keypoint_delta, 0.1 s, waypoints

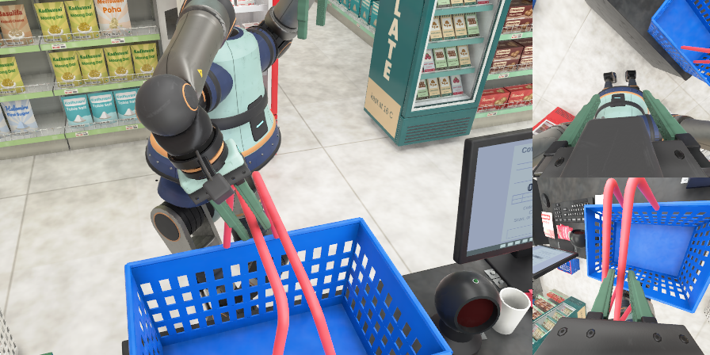R -17 454 491, 41 91 12, -87 42 -25, 23. L 95 323 949, 0 100 0, -48 0 -88, 80. Camera 874, 0 60 80, 100 0 0

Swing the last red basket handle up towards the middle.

R501500500526488507468514491 L500500500
